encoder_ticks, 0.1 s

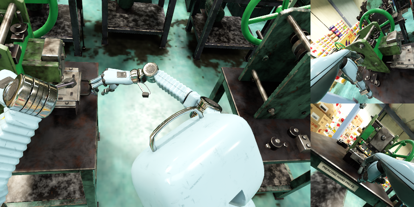R joints 36 53 -14 63 121 -49 -77, 661 -293 34, 25 25 -93, 66 66 36, 12, tips 16 73 127, 25 104 128, 7 100 126, -9 63 72, -20 61 63. L joints 85 36 -26 109 38 -115 53, 609 51 341, 0 0 -100, -100 0 0, 108, tips 16 -23 126, 25 -155 127, 7 -155 127, -11 -156 122, -28 -156 103. Torso joints 255. Camera 141 185 919, 28 -54 -79, -77 -62 16
2455,2653,1886,2770,3430,1490,1167,12,16,73,127,25,104,128,7,100,126,-9,63,72,-20,61,63,3010,2462,1756,3290,2483,741,2655,108,16,-23,126,25,-155,127,7,-155,127,-11,-156,122,-28,-156,103,255

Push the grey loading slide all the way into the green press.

2457,2656,1882,2770,3426,1487,1171,16,16,74,126,25,104,128,7,109,128,-9,63,72,-20,61,62,3010,2463,1756,3290,2483,742,2654,108,16,-23,126,25,-155,127,7,-155,127,-11,-156,122,-28,-156,103,254
